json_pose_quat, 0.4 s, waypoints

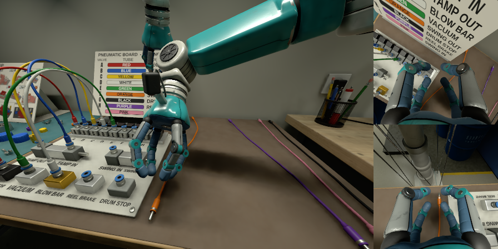R 323 47 94, -67 13 -73, 64 61 -47, 32, tips 0 -23 123, 22 0 123, 0 23 123, -23 0 123. L 612 92 232, 37 15 -92, 89 -35 30, 32, tips 0 22 123, 23 0 123, 0 -23 123, -23 0 123. Base. Head 0 25. Camera 169 0 250, 91 0 -43, 0 -100 0
{"right": {"position": [0.323, 0.047, 0.094], "rotation": [0.351, -0.431, -0.825, 0.104], "gripper": 0.032, "thumb": [0.000, -0.023, 0.123], "index": [0.022, 0.000, 0.123], "middle": [0.000, 0.023, 0.123], "ring": [-0.023, 0.000, 0.123]}, "left": {"position": [0.612, 0.092, 0.232], "rotation": [0.047, 0.798, 0.567, 0.197], "gripper": 0.032, "thumb": [0.000, 0.022, 0.123], "index": [0.023, 0.000, 0.123], "middle": [0.000, -0.023, 0.123], "ring": [-0.023, 0.000, 0.123]}, "base": [0.000, 0.000, 0.000], "head": [-0.001, 0.438]}

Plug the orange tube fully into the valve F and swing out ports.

{"right": {"position": [0.320, 0.059, 0.060], "rotation": [0.402, -0.428, -0.800, 0.121], "index": [0.023, 0.000, 0.123], "middle": [0.000, 0.023, 0.124]}, "left": {"position": [0.635, 0.084, 0.228], "rotation": [0.052, 0.818, 0.524, 0.234], "gripper": 0.031, "thumb": [0.000, 0.022, 0.124], "index": [0.022, 0.000, 0.123]}, "base": [0.000, 0.000, 0.001]}
